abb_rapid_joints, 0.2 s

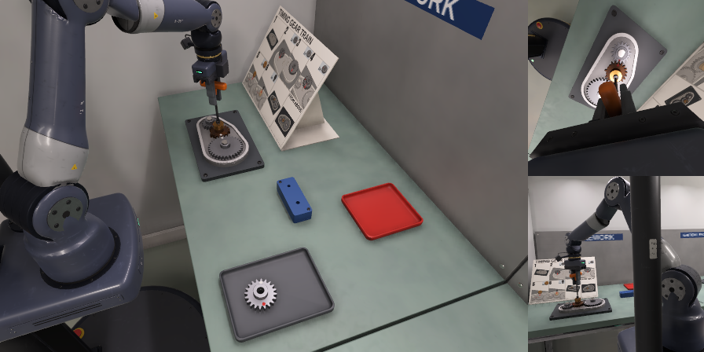R joints -40 37 72 0 71 -99, 448 322 146, 0 0 -100, 65 76 0, 17. Torso joints 491. Base. Camera 309 -532 664, 22 68 -69, 95 -33 -2
MoveAbsJ [-39.8,36.9,71.8,-0.2,71.3,-99.4], vmax, fine, tool0;
g_MoveTo 17.3;
Set_torso [491.3];
Set_base [0.0,0.0,0.0];

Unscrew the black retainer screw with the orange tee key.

MoveAbsJ [-39.7,36.9,71.7,-0.2,71.6,-72.9], vmax, fine, tool0;
g_MoveTo 0.2;
Set_base [0.1,0.2,0.0];
